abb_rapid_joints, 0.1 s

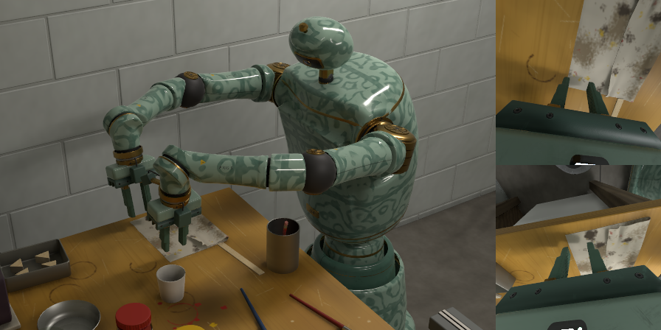R joints 117 1 -100 39 -94 101 -88, 671 -12 933, -1 26 -97, -100 -6 0, 33. L joints 120 22 -101 60 143 -105 -16, 660 151 930, 1 -12 -99, -100 -7 0, 33. Torso joints 182. Camera 1240 1417 1887, -46 -75 -48, -85 52 0
T_ROB_R: MoveAbsJ [117.5,0.8,-100.3,38.8,-94.2,101.3,-87.9], vmax, fine, tool0;
T_ROB_R: g_MoveTo 33.3;
T_ROB_L: MoveAbsJ [119.9,21.6,-101.3,60.1,142.5,-104.6,-15.6], vmax, fine, tool0;
T_ROB_L: g_MoveTo 33.4;
Set_torso [182.4];

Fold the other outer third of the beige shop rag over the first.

T_ROB_R: MoveAbsJ [117.0,0.6,-100.4,38.4,-94.3,101.0,-88.0], vmax, fine, tool0;
T_ROB_L: MoveAbsJ [119.5,21.6,-101.2,60.3,141.9,-104.1,-15.9], vmax, fine, tool0;
